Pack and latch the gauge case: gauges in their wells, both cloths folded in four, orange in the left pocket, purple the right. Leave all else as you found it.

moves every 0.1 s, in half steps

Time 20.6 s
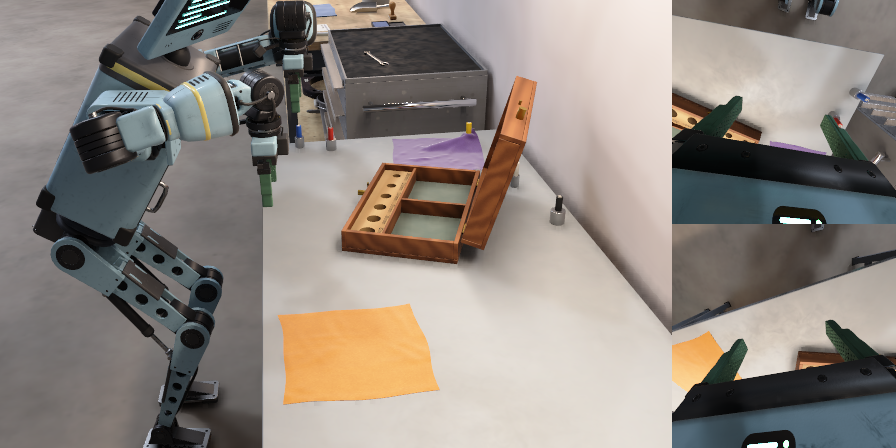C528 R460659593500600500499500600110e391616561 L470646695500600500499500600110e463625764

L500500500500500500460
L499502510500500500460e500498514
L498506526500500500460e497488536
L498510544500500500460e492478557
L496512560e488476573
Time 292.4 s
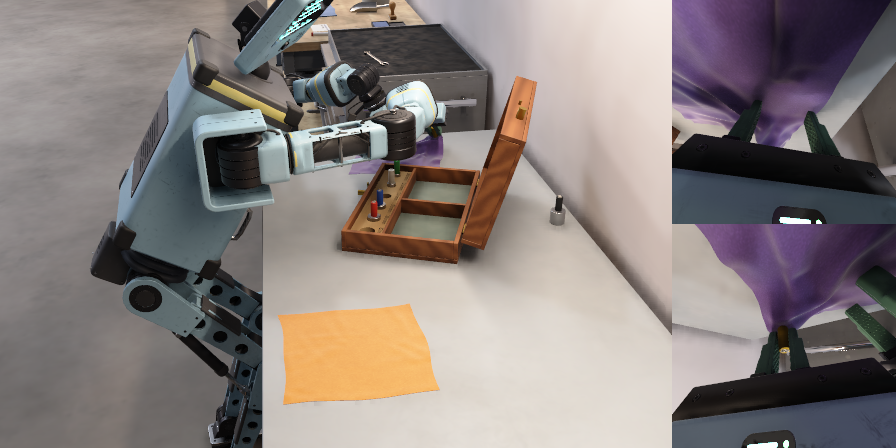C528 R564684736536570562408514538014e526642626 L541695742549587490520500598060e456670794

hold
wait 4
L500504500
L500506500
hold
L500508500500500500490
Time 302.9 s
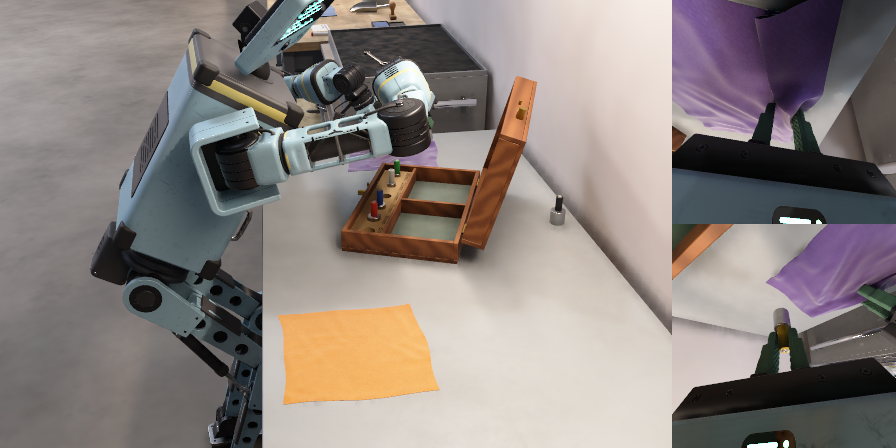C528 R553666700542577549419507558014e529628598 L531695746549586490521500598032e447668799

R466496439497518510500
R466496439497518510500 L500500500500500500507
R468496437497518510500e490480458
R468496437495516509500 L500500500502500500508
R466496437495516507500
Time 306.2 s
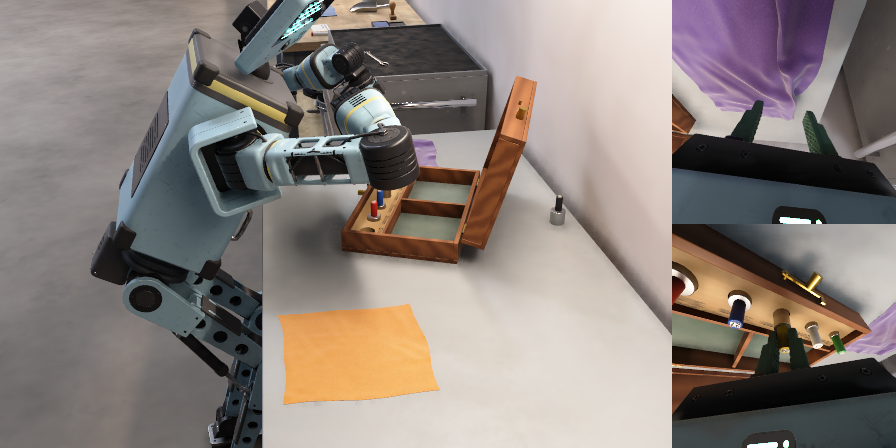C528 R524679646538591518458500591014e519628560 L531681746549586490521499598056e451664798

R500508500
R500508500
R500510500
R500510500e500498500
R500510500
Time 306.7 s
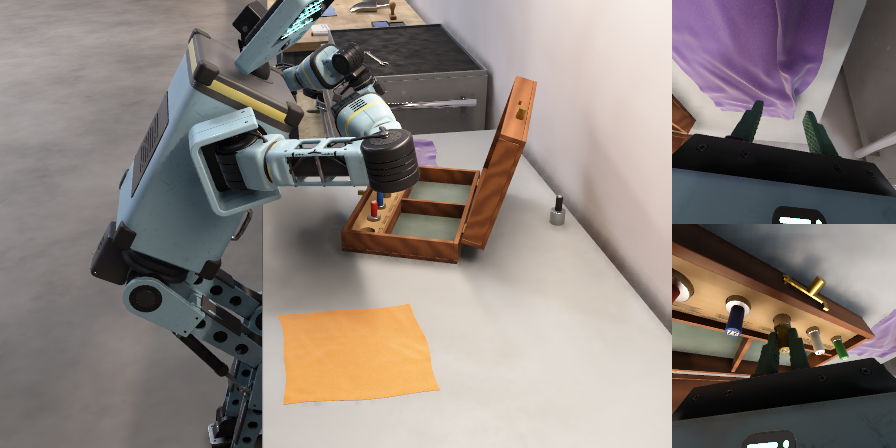C528 R524682646538591518458500591014e520629560 L531681746549586490521499598056e451664798

R500510500
R500510500
R500508500
R500508500
R500512498
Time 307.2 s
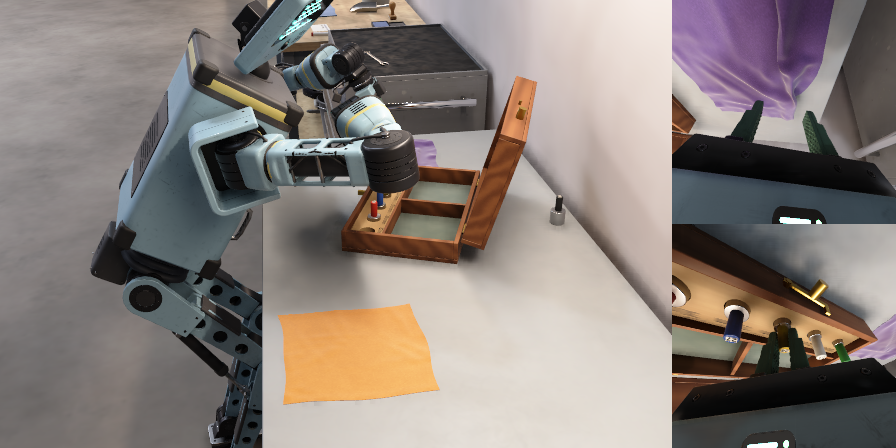C528 R524684646538591518458500591014e520630560 L531681746549586490521499598056e451664798

R500500500
hold
hold
hold
hold
hold
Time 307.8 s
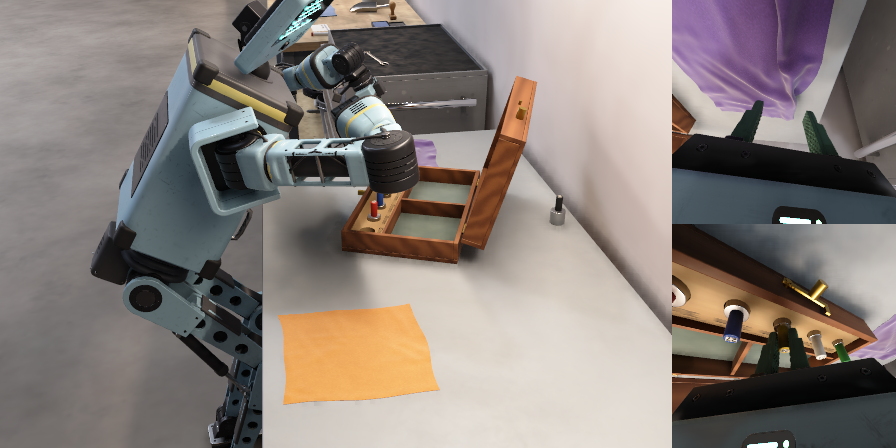C528 R524684646538591518458500591014e520630560 L531681746549586490521499598056e451664798

R500500500500500500518
hold
hold
hold
R500496500
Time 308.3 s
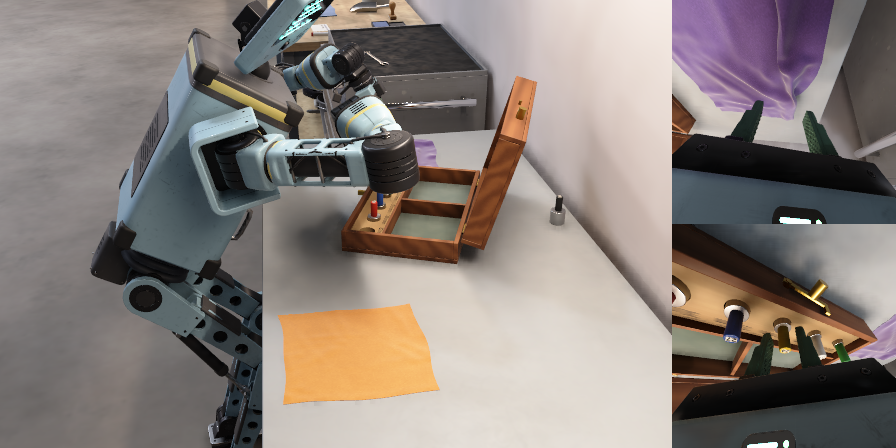C528 R524684646538591518458500591032e520630560 L531681746549586490521499598056e451664798

R500486500
R502474500
R502458500
R500446500
R500442500
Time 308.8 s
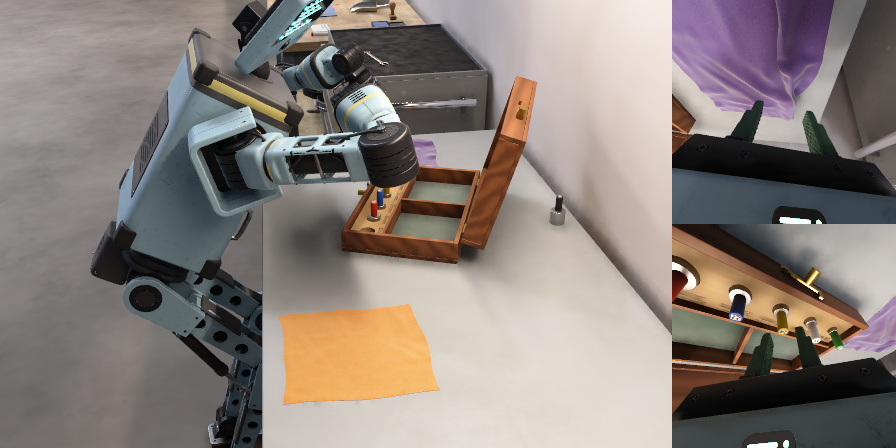C528 R524677646538591518458500591032e519626560 L531681746549586490521499598056e451664798

R500446500
R500456500e492472501
R500470500
R500486500
hold
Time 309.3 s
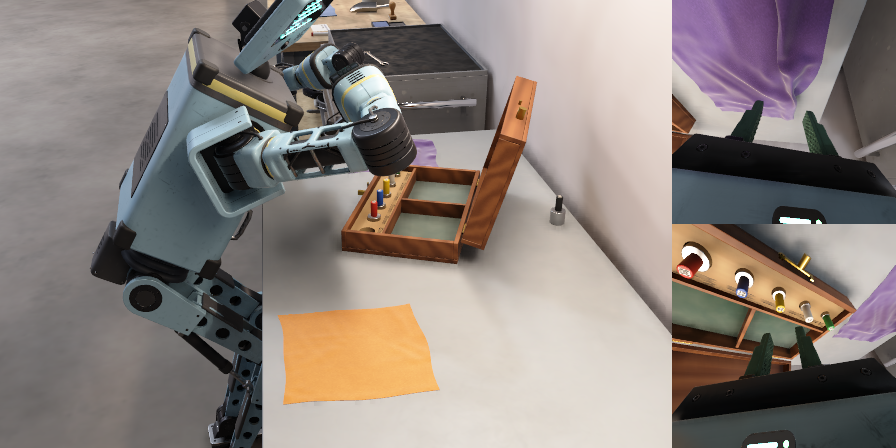C528 R524665646538591518458500591032e517620560 L531681746549586490521499598056e451664798

R500500500
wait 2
B498498503
B495494507
B493490511
B490487515
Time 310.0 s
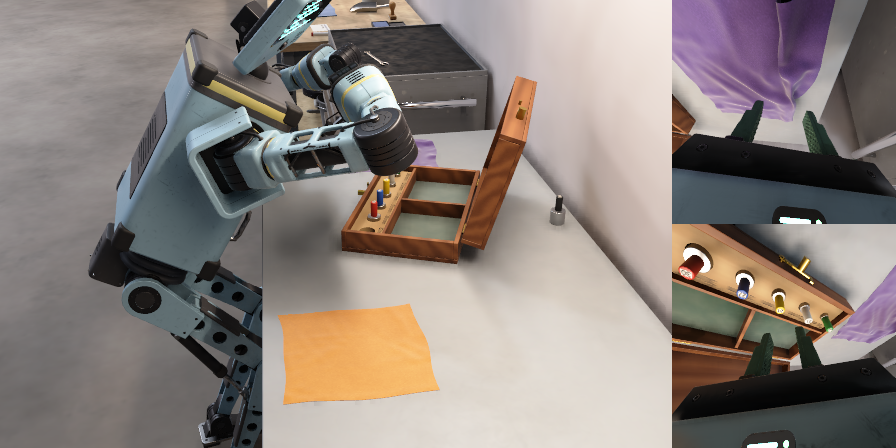C528 R524665646538591518456500590032e518620559 L529681746549586491519500598056e447664796

B487483519
B485480523
B483477527
B481474531
B479471533
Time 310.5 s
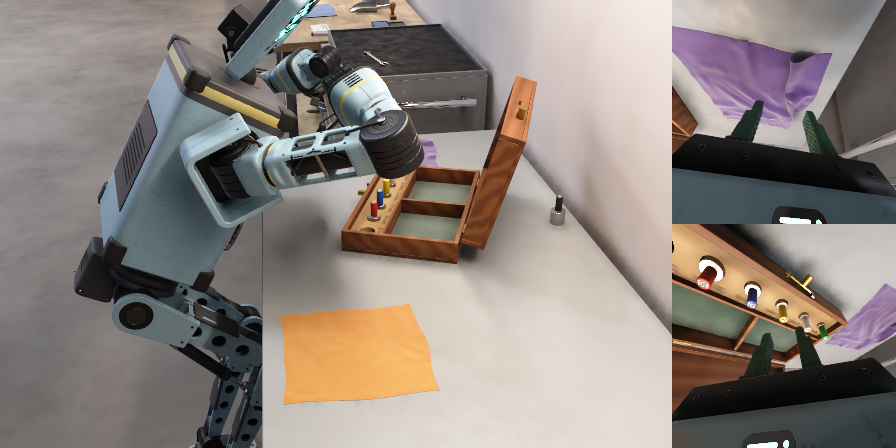C528 R518665642536591522448500585032e521620556 L514681743550586495510500600056e428664786

B477468536
B475466539
B474464541
B473463543
B473462544
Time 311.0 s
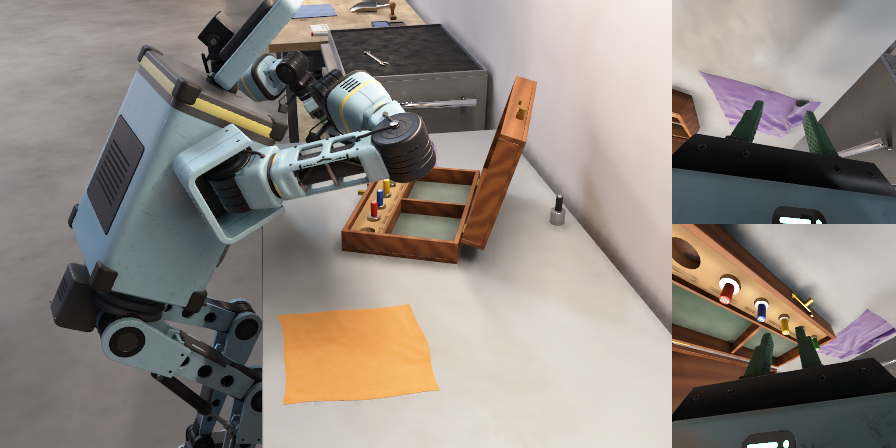C528 R511665636532591527436500577032e526620551 L491681735550586503495499600056e400664765

B472461545
B471460545
B471460545
B471460546
B472461546
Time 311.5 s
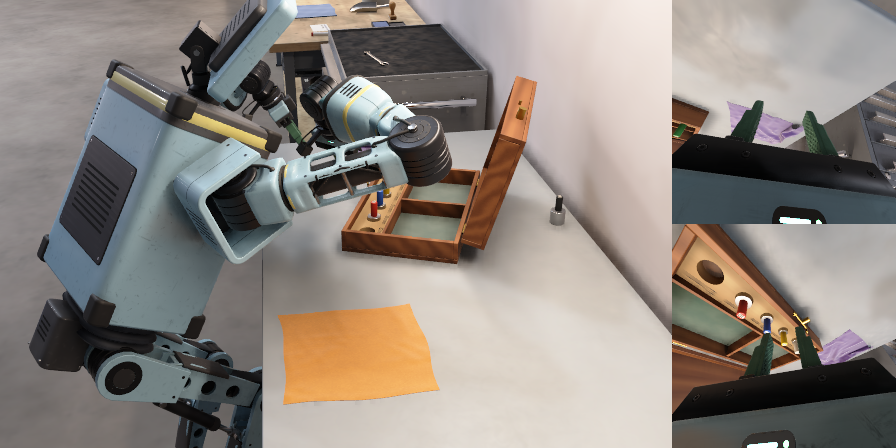C528 R503665628527591532423500564032e533620547 L467681721549586512478499597056e372664736

B473462544
B473463542
B474464541
B476466539
B477469536
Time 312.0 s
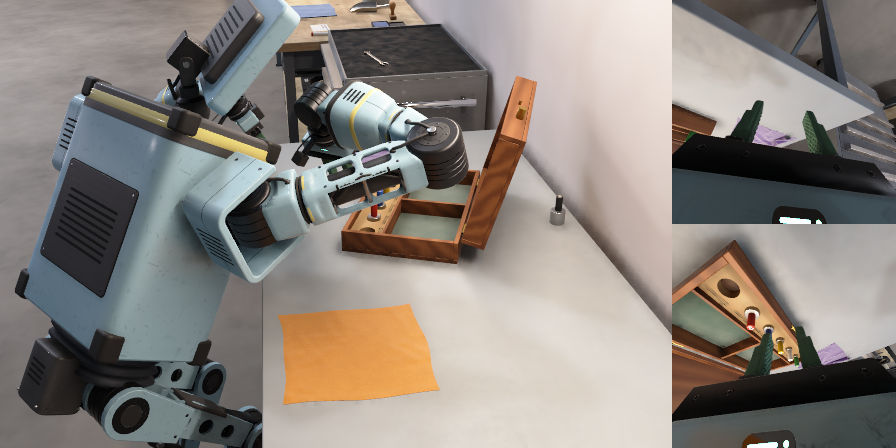C528 R498665619521591536414500551032e540620544 L447681706547586519463499593056e351664705

B479471533
B481474530
B482477527
B485480524
B487483520
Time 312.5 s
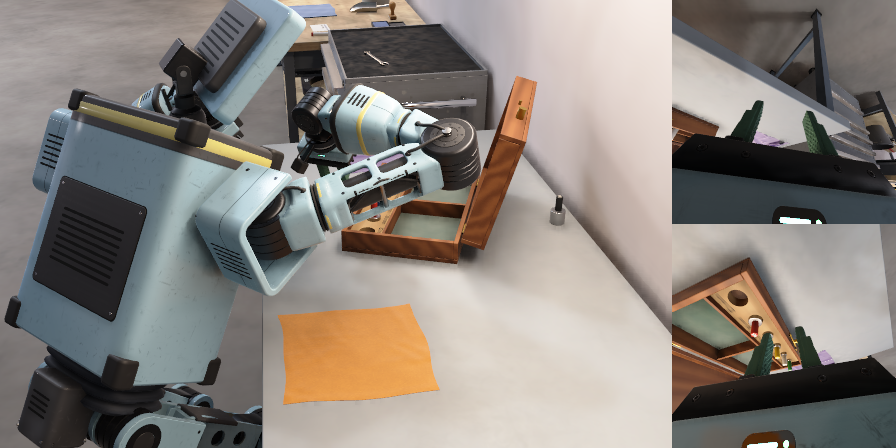C528 R495665613518591538409500542032e545620543 L436681694544586524453499588056e340664682

B490487516
B492490511
B495494507
hold
hold
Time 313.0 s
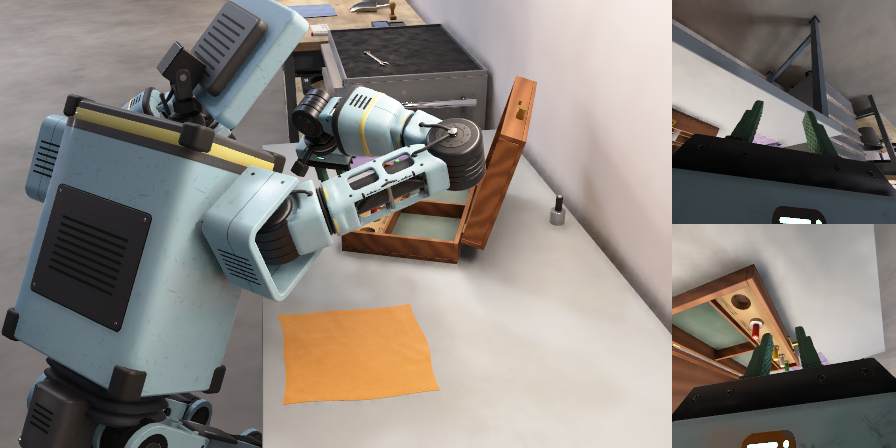C528 R494665610516591539407500538032e546620543 L431681688543586526449499586056e336664673

hold
hold
hold
hold
hold
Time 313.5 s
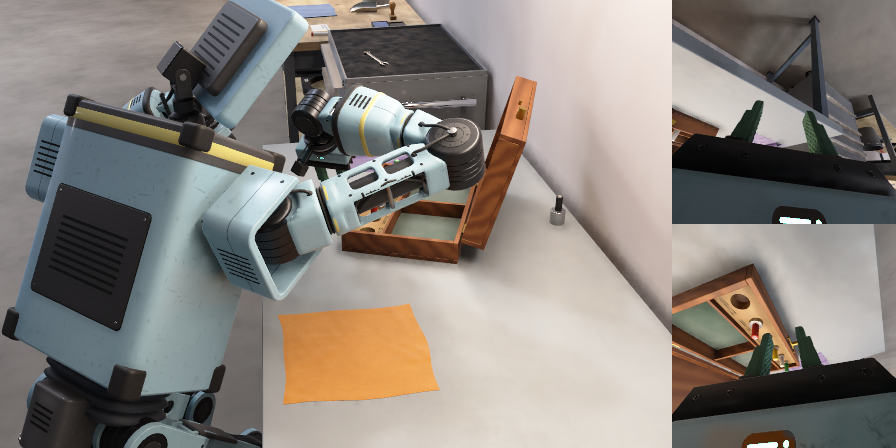C528 R494665611516591539407500538032e546620543 L431681689543586526449499586056e336664674

R516498486496500501500
R534496472492502503500
R552494459487504504500
R562492448483504506500
R571492441481504507500
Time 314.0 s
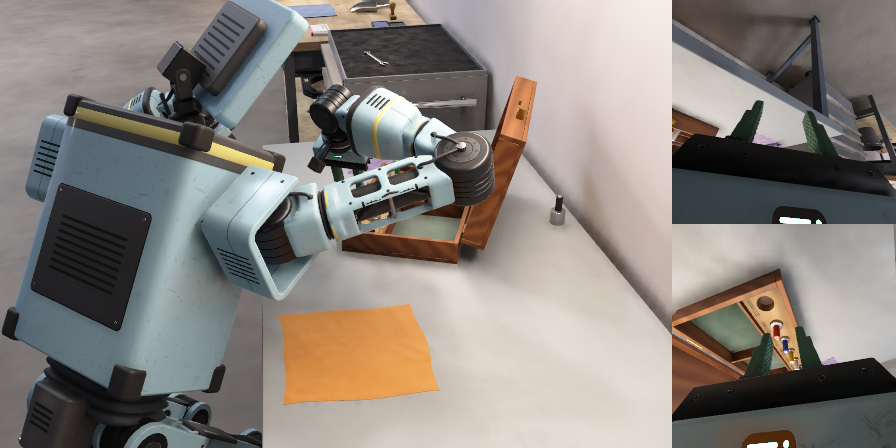C528 R504664602514594530408501540032e549623530 L431681689543586526449499586056e336664674

R573492440479504507500e503514422
R574492436479504507500
R572492431479504505500
R567496427484496502500
R561500424490486497500
